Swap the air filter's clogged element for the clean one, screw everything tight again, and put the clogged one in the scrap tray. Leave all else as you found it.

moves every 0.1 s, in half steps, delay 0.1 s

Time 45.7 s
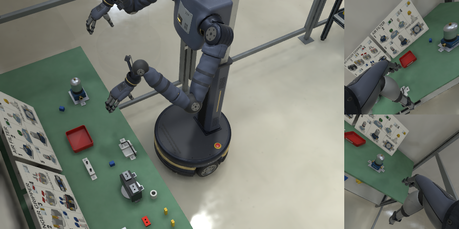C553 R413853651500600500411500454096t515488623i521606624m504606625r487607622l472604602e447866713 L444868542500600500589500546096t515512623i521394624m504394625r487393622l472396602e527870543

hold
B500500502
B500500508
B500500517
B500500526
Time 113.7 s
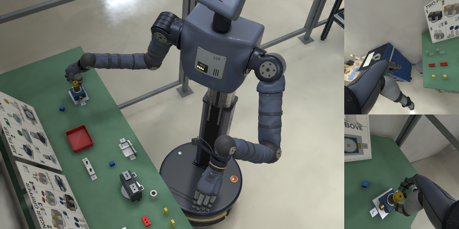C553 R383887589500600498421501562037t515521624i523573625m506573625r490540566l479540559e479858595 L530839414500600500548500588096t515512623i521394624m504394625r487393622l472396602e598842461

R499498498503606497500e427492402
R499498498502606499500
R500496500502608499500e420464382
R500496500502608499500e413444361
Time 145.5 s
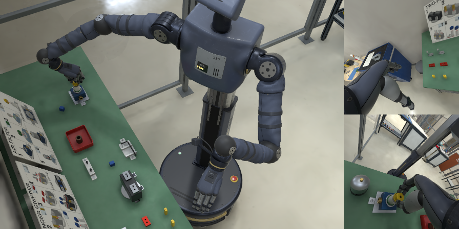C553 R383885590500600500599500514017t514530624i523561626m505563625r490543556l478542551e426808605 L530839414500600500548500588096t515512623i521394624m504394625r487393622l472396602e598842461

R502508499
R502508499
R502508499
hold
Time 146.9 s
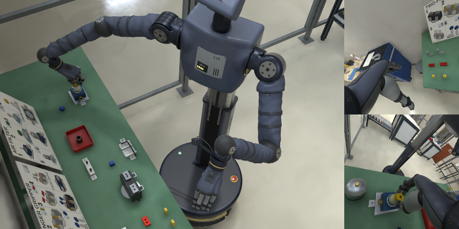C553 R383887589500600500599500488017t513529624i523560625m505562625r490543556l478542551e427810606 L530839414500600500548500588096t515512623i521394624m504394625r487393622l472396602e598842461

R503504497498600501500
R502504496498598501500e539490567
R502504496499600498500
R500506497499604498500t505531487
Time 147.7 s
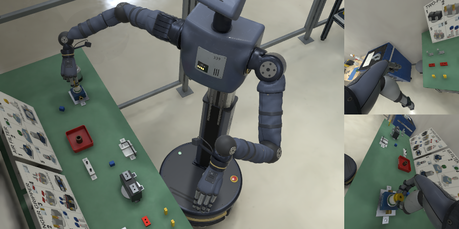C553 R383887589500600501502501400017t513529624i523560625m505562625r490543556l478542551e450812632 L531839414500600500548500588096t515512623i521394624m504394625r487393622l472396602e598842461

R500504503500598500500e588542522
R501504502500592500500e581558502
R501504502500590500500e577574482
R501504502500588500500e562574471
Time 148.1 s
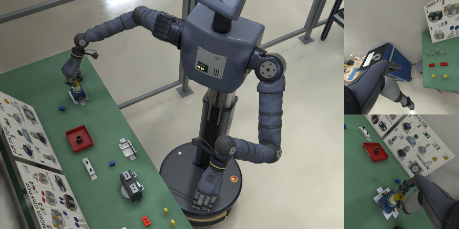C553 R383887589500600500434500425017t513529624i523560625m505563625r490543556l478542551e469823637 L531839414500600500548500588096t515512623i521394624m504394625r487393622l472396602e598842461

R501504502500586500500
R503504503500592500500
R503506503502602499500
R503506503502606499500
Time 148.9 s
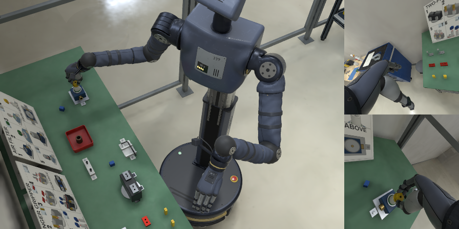C553 R382887589499600499419500558017t514530624i524561625m505563625r490543556l478542551e477854605 L530839414500600500548500588096t515512623i521394624m504394625r487393622l472396602e598842461

R505506503500606497500
R504504502500608497500e428490404
R504504502500608497500e426478395
R504504502500608497500e423468371
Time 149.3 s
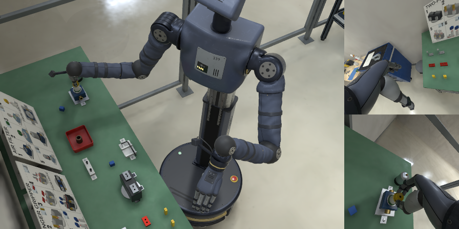C553 R382887589498600499496501600017t514529624i524561625m505562625r490543556l478542551e460855575 L530839414500600500548500588096t515512623i521394624m504394625r487393622l472396602e598842461

R504504502500608497500e418448365
R504504502500606497500e409422388
R506504500500606497500e405404423
R506504500500606497500e405394460
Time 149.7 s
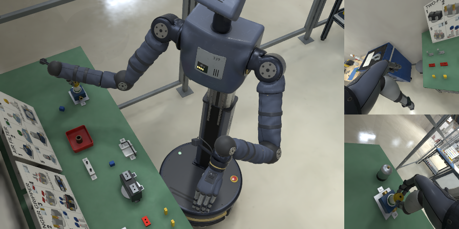C553 R382887589499600500562501578017t514529624i524561625m505562625r490543556l478542551e446845555 L530839413500600500548500588096t515512623i521394624m504394625r487393622l472396602e598842461

R506504500499604498500e411394495
R504504499499604498500t505532488i497483494m501488495e423400524
R503504497500602500500e436416542
R503502497500570500500e462448533
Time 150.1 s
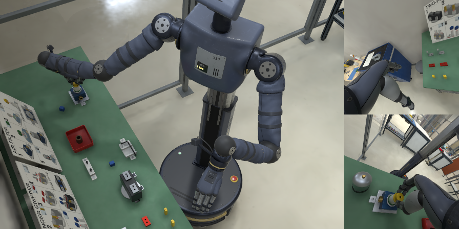C553 R383887589500600500599500510017t514528624i524560625m505561625r490543556l478542551e427822552 L530839414500600500548500588096t515512623i521394624m504394625r487393622l472396602e598842461

R502504499499528498500
hold
hold
R499500498
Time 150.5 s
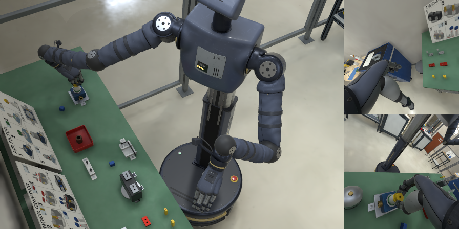C553 R383887589500600500598500479017t514528624i524560626m506561625r490543556l478542551e422815557 L530839414500600500548500588096t515512623i521394624m504394625r487393622l472396602e598842461

hold
hold
hold
R500500500t506532487i497482492
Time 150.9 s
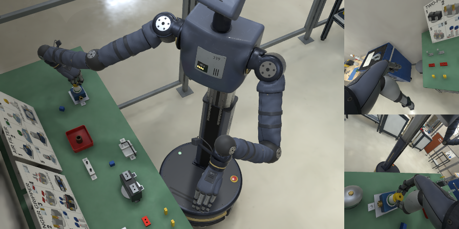C553 R383887589500600500598500479017t514529624i524561626m507562625r490543556l478542551e422815557 L530839414500600500548500588096t515512623i521394624m504394625r487393622l472396602e598842461

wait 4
R502502499t503519494i497490496m500493497
R503502500500498500500t500502500i500499500m500499500
R503502500500494500500t500499500i500501500m500501500
R502502499500486500500t500498500i500503500m500503500e501496489
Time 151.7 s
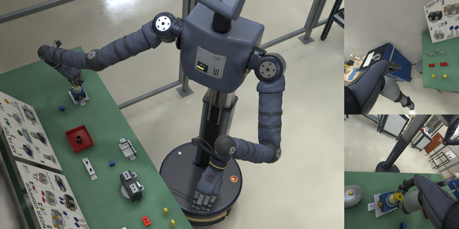C553 R383887589500600499598500481019t515527625i526561626m507562625r490543556l478542551e422815556 L530839414500600500548500588096t515512623i521394624m504394625r487393622l472396602e598842461

R500502500501450502500t500498500i500504500m500504500e507500462
R500500500501412502500t500495499i500509500m500507500r500499502l500499501
R502498499502396499500t500492500i499509500m500508500l501498503
R502498499502392499500t500496500r500498506l501498506e558540414
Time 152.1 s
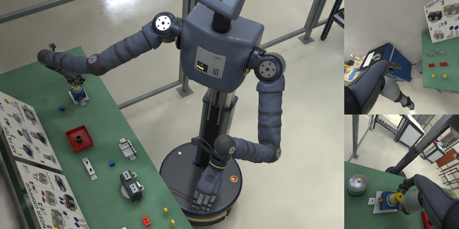C553 R383887589499600499599501517027t515524624i525566626m507567625r490543557l478542551e425816548 L530839414500600500548500588096t515512623i521394624m504394625r487393622l472396602e598842461

R500498500501392502500t500499500i499503500r500499504l500500504
R501498502501392502500l500500502
R501500502503392500500t500501500r500500502l500500502e585542430
R500500500501392502500
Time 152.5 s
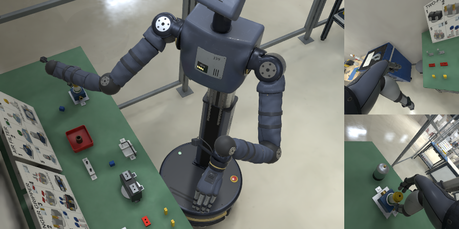C553 R383887589500600499547501589037t515520624i524573625m507573625r490541562l478540556e444828527 L530839414500600500548500588096t515512623i521394624m504394625r487393622l472396602e598842461

R500498500501392502500r500500502
R501498502501392502500r500500502l501500501e580546479
R501498502501394502500r500500502
R500498503503396503500e562558523
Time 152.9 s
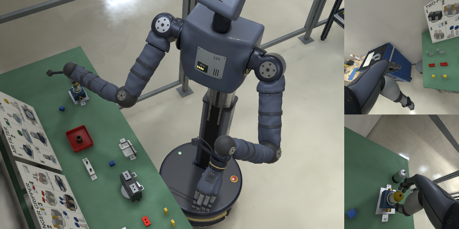C553 R383887588501600498477502597037t515521624i524573625m507573625r490541564l478540558e457834522 L530839414500600500548500588096t515512623i521394624m504394625r487393622l472396602e598842461

R498500504503394503500l500499501
R500500503500392503500
R500498503498392501500
R498496501498392501500
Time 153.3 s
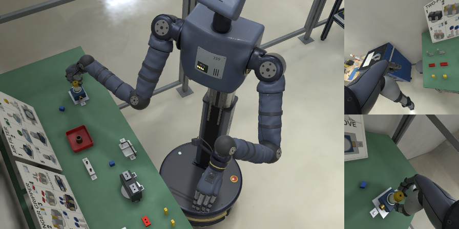C553 R383888589501600500414501551037t515521624i524573625m507573625r490541565l479539559e468848532 L530839414500600500548500588096t515512623i521394624m504394625r487393622l472396602e598842461

R498498501497390503500
R500498500497390503500
R500498500498392501500e476510623
R500498500498392501500
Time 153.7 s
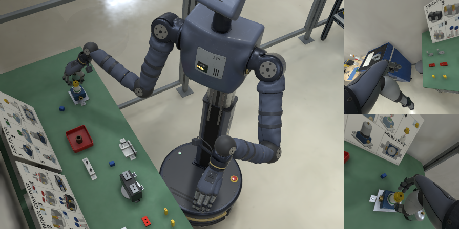C553 R383887589500600501404501472037t515521624i524573625m507573625r490541565l478539560e470858559 L530839414500600500548500588096t515512623i521394624m504394625r487393622l472396602e598842461

R498498501497392500500e452480607
R498498501497390500500
R500498500497390500500
R500498500497392500500e448442611
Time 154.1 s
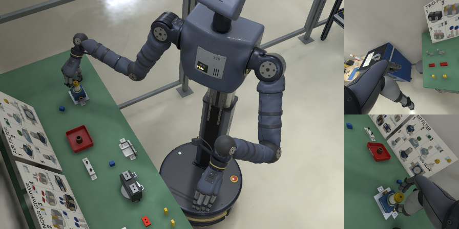C553 R383887589500600501455501411037t515521624i524573625m507573625r490541565l478539560e460854582 L530839414500600500548500588096t515512623i521394624m504394625r487393622l472396602e598842461

R500496500497392500500e446424618
R503498503499398498500e439412595
R504500505499434498500
hold
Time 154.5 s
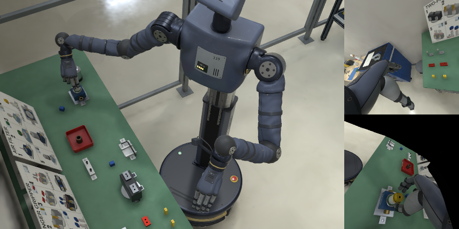C553 R383887589500600501539501408037t515521624i524573625m507573625r490541565l478539560e446837605 L530839414500600500548500588096t515512623i521394624m504394625r487393622l472396602e598842461

R502498499
hold
hold
hold
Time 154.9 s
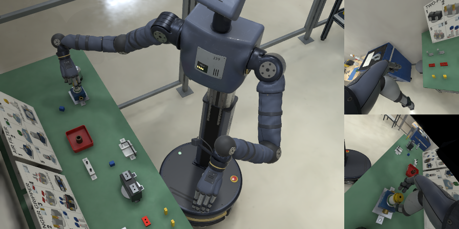C553 R383887589500600500543500410037t515521624i524573625m507573625r490541565l478539560e446837605 L530839414500600500548500588096t515512623i521394624m504394625r487393622l472396602e598842461

Rt500508500i500492500m500492500e502494511
Rt500512500i500487500m500488500
Rt500512500i499487500m500488500e502494511
R500500500500504500500t500504500i499494500m500494500
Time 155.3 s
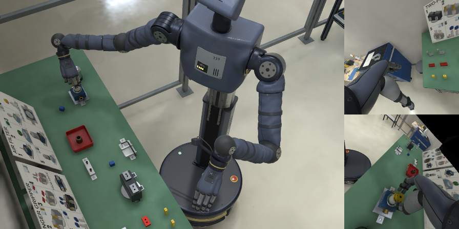C553 R383887589500600500543500410024t515527625i524566626m507566626r490541565l478539560e446836607 L530839414500600500548500588096t515512623i521394624m504394625r487393622l472396602e598842461

R500500500500510500500t500506498i499497499m499496498e509498513
R500502500500522500500t502518494i499492497m499491496r500500498l500501498e518502518
R500502500500556500500t503530489i498487495m499486493r500500497l501500497
R500502500500588500500t504532487i497485494m499485493l501501497
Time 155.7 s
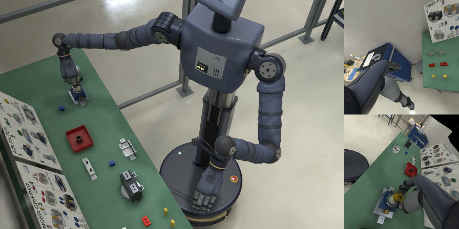C553 R383887589500600500529500404019t515528625i524561626m506563626r490541564l478539558e451838610 L530839414500600500548500588096t515512623i521394624m504394625r487393622l472396602e598842461

R502500499500602500500t504532487i497484494m499484493r500500497l501501497
R500500500500606500500r500500497
R500502500500608500500l500500498
R500502500501608502500r500501497l500500498
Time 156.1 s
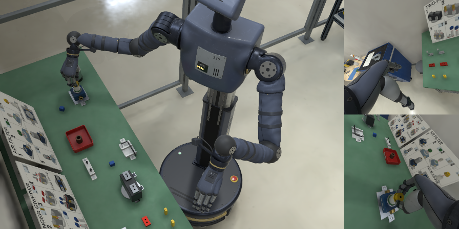C553 R383887589501600500464500407017t514530624i524561626m506563626r490541561l479540555e465848609 L531839414500600500548500588096t515512623i521394624m504394625r487393622l472396602e598842461

R500502500501606502500
R501502502500606500500r500501497l500501498e552544413
R501502502500606500500
R501502502502608499500
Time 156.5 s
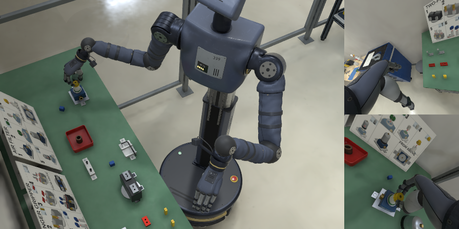C553 R383887589500600499407500463017t514530624i525561626m506563626r490542558l479541553e480858595 L531839414500600500548500588096t515512623i521394624m504394625r487393622l472396602e598842461

R503502500502608499500m499483492r500501499l500501499
R503502500502606499500
R503502500503606497500
R503502500502606496500
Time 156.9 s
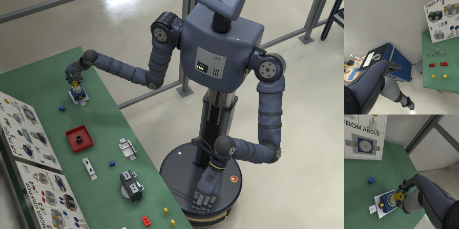C553 R383887589499600498409499542017t515530624i525561626m505563626r490542556l478542551e481862569 L530839414500600500548500588096t515512623i521394624m504394625r487393622l472396602e598842461

R503502500502606496500
R503502500502608496500
R504502502500608497500t503530488i496482493m501484493e418452447
R504502502500606497500
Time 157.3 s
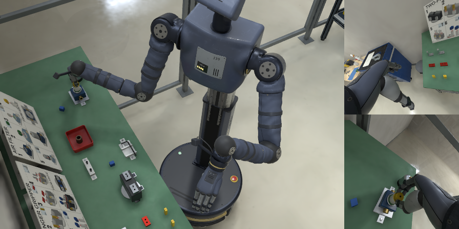C553 R382887589499600499468500595017t515530624i525561626m505562625r490543556l478542551e469855547 L530839414500600500548500588096t515512623i521394624m504394625r487393622l472396602e598842461

R504502502499606496500
R503502500499608496500
R503502500500608497500e399418502
R503502500499606498500e400406509
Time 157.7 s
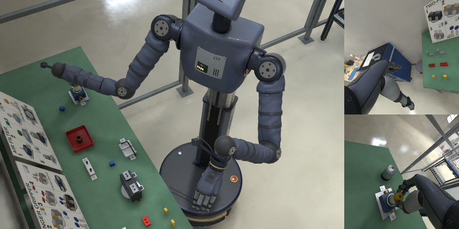C553 R383887589499600500547500588017t515529624i525561626m506562625r490543556l478542551e448842542 L530839414500600500548500588096t515512623i521394624m504394625r487393622l472396602e598842461

R503502500499606498500e407406530
R503502500499606498500e420414551
R503502500498606501500e434426562
R502502499498598501500t504532487i496485494m499486493
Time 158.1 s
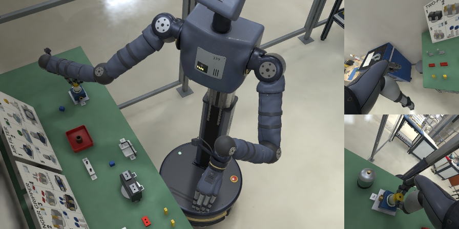C553 R383887589500600500599500517017t514528624i525560625m506561625r490543556l478542551e425818551 L530839414500600500548500588096t515512623i521394624m504394625r487393622l472396602e598842461

R502500499499562498500
Re490488516
R502502499498504501500
hold
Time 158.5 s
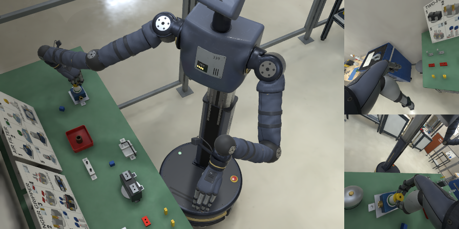C553 R383887589501600500598499479017t514528624i524560625m506561625r490543556l478542551e422815557 L530839414500600500548500588096t515512623i521394624m504394625r487393622l472396602e598842461

hold
R500500500500500500500
hold
hold
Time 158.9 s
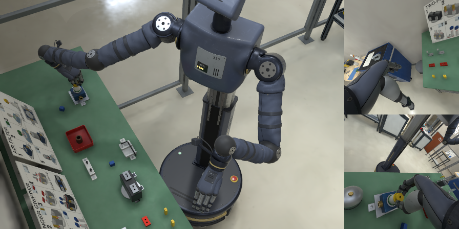C553 R383887589500600500598500478017t514528624i524560625m506561625r490543556l478542551e422814557 L530839414500600500548500588096t515512623i521394624m504394625r487393622l472396602e598842461

hold
R502500499500498500500t504528490i498486495m500488495
R502500499498496501500t501512497i499494498m500495498
R502500499498494501500t500499500i500501500m500501500
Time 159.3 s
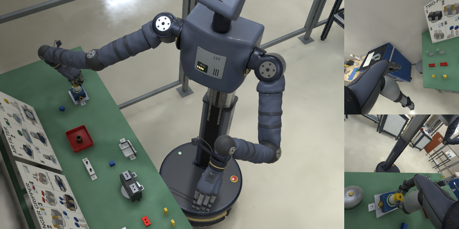C553 R383887589500600500598500479017t514528624i524560625m506561625r490543556l478542551e422814556 L530839414500600500548500588096t515512623i521394624m504394625r487393622l472396602e598842461

R502500499500486500500t500498500i499502500m500502500
R502500499500450500500t500498500i499503500m500503500
R500500500500412500500t499497500i499504500m500504500
R500500497500396500500t499492500i500510500m500509500r500499502l501498502e546536418
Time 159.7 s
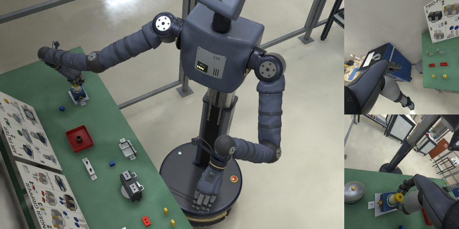C553 R383887589500600499600500498023t515525625i524563626m506564625r490543556l478542551e424816553 L530839414500600500548500588096t515512623i521394624m504394625r487393622l472396602e598842461

R500500497501392502500t500494500r500498506l500499503
R500498500501392502500t501498500l500498505
R501498502503392500500l500499503e581546425
R500500503503392500500r500500502
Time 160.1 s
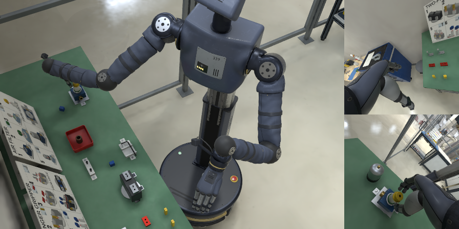C553 R383887589500600499571501570038t515519625i524572626m506572625r490541561l478540555e436825535 L530839414500600500548500588096t515512623i521394624m504394625r487393622l472396602e598842461

R500500503501392502500m501500500r500500502l500500502
R501498502501392502500
R501498502501392502500r500500502
R501498502503394503500r500500502l501500502
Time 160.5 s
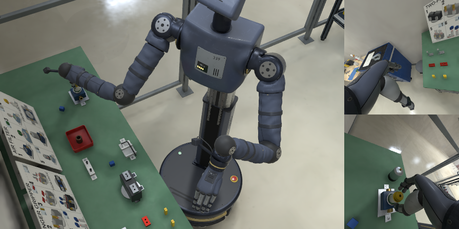C553 R383888589501600498497502600037t515520625i524573626m506573625r490540564l478540558e454835524 L530839414500600500548500588096t515512623i521394624m504394625r487393622l472396602e598842461

R501498504503396503500
R500498506501396502500
R498498504500394503500e546572584
R498498501500392503500
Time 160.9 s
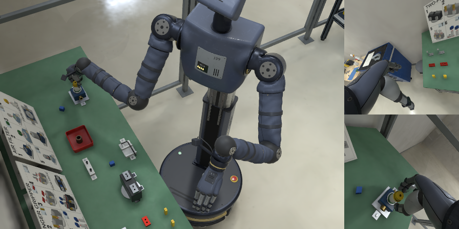C553 R383887589501600500427501568037t515520625i524573626m507573625r490540566l479540559e467845529 L531839414500600500548500588096t515512623i521394624m504394625r487393622l472396602e598842461

R500498503498390501500
R500498503498390501500
R498498501497392503500e488522624
R498498501497392503500
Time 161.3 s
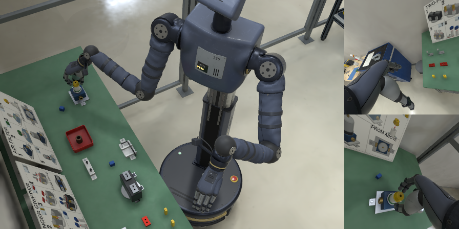C553 R383887589501600501400501492037t515520625i524573626m507573625r490540566l479540559e472858554 L530839414500600500548500588096t515512623i521394624m504394625r487393622l472396602e598842461

R498498501498392501500e461490615
R500498503497392500500
R500496503497392500500e442466595
R498496501497392500500
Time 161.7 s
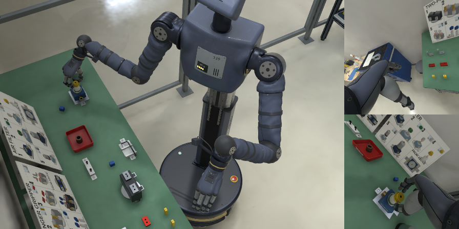C553 R383888589500600501438501422037t515520625i524573626m507573625r490540566l479540559e465857579 L530839414500600500548500588096t515512623i521394624m504394625r487393622l472396602e598842461

R497496500498392501500e440440599
R500496500498392501500e442424610
R503498503499396498500e438412593
R502500506499434498500
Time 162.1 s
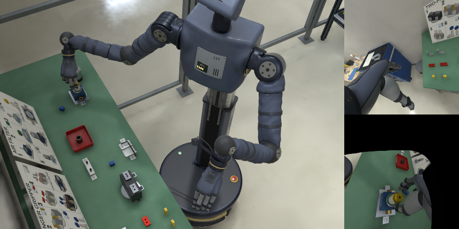C553 R383887588499600501515501401037t515520625i524573626m507573625r490540566l479540559e452844600 L530839414500600500548500588096t515512623i521394624m504394625r487393622l472396602e598842461

R501498504
R502498499499496498500e495492507
hold
hold
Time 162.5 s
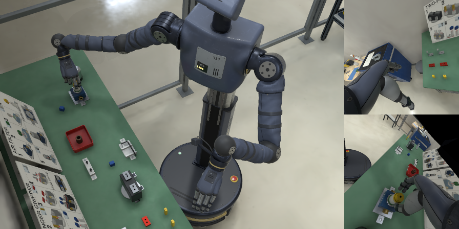C553 R383887589500600500543500410037t515520625i524573626m507573625r490540566l479540559e446836606 L530839414500600500548500588096t515512623i521394624m504394625r487393622l472396602e598842461

Rt500505500i500496500m500496500
R498500501498502501500t500513500i500487500m500488500e502496509
Rt500513500i500487500m500488500e503494513
R500500500500504500500t500505499i500496499m500497499
